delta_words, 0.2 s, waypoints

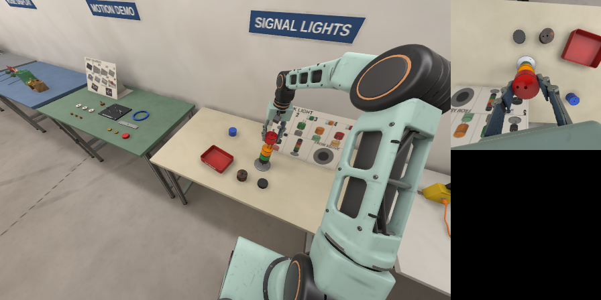R 228 525 540, 0 100 0, -99 0 12, 57. Base. Camera 762, 0 76 65, 100 0 0

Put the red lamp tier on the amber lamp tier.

R down 11 near 1 tipaway 1 close 10 B500500500
